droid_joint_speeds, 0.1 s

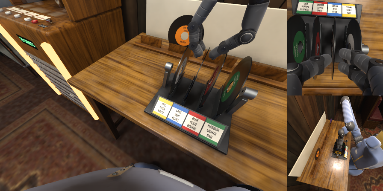R joints 157 39 -105 133 -70 55 123, 424 -119 975, 2 5 -100, 40 91 5, 13, tips 0 -18 177, 15 17 178, -15 17 178. Torso joints 304. Base. Head 8 50. Camera 129 7 1115, 64 9 -77, 14 -99 0

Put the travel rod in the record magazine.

[0.17, -0.04, -0.05, -0.15, -0.08, 0.18, -0.16, 0.89, 0.000, 0.000, 0.000, 0.000, 0.000, 0.000, 0.000, 0.000, 0.000, 0.005, 0.000, 0.000, 0.00, 0.00, 0.00]
